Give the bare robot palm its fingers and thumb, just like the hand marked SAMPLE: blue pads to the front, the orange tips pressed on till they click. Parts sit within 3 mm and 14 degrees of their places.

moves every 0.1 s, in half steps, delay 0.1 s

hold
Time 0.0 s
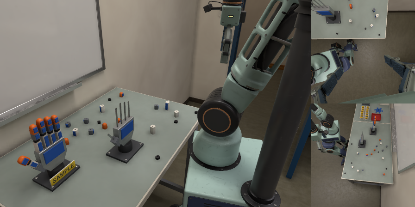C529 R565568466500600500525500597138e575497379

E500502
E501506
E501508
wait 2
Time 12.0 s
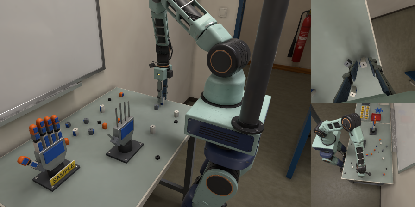C529 R511650541500600500550500587039e504510488

hold
hold
hold
hold
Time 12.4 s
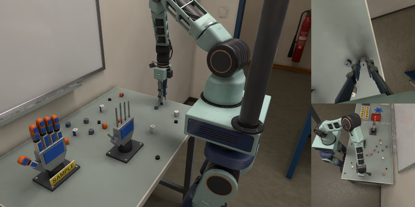C529 R511650541500600500550500587021e504510488

hold
R500496500
R500482500
R497464495500496500500
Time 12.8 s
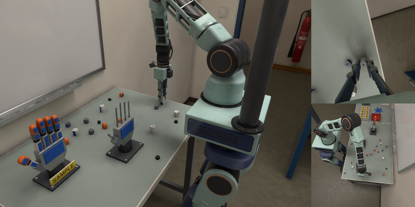C529 R511648541500600500550500587021e505509487

R488446475500488500500
R475434452500478500500e501446437
R463430431499466498500
R457432418499460498500
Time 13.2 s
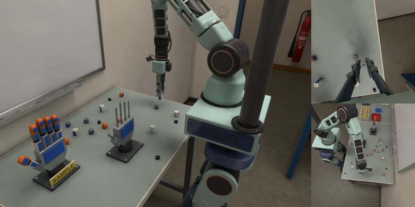C529 R506635531499600501535500594021e506497474

R454434413499458498500
R454434413499456498500
R453432411497456499500
R453432409497456499500
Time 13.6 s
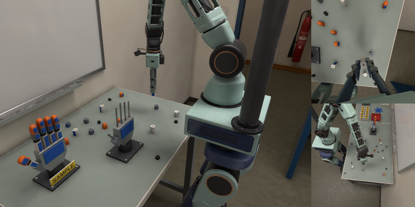C529 R496620512500600501504499600021e513484456

R453432409499456498500e548456424
R453432411499456498500e551462432
R453432411497456499500e558468447
R454434413497458499500
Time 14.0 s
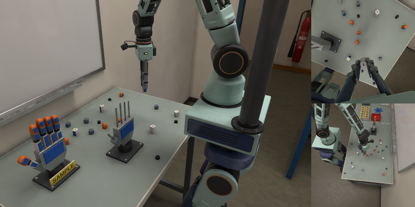C529 R485605493500600501471499596021e525475441

R453436409498456501500
R453440404498456501500
R458446401499456498500
R461456396499456498500
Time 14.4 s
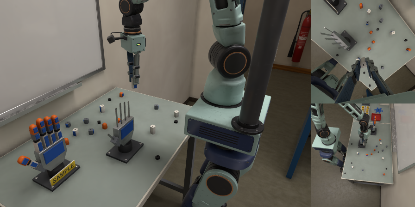C529 R476592472500600501442499581021e538471436

R466466388497454499500
R472476386498456501500
R475484394498460501500
R481490411497468499500
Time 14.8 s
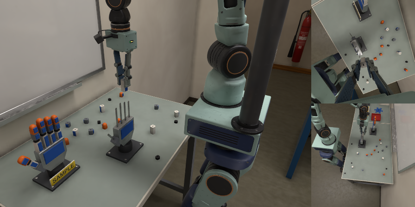C529 R469586448500600501418499558021e543470433

R487506441497480499500
R494522473498490501500
R497518492
hold
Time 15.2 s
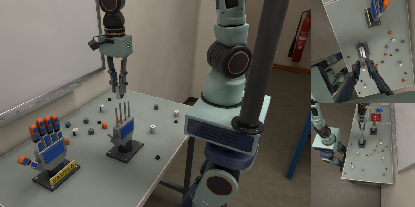C529 R467588440500600500413500549021e541470432

hold
R500500500
R502504499
R501508497499500498500
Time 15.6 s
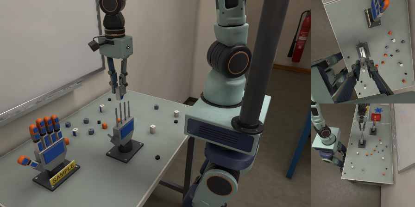C529 R467589440500600500413500549021e541470432

R501512497
R501512497
R501510497
R501510497
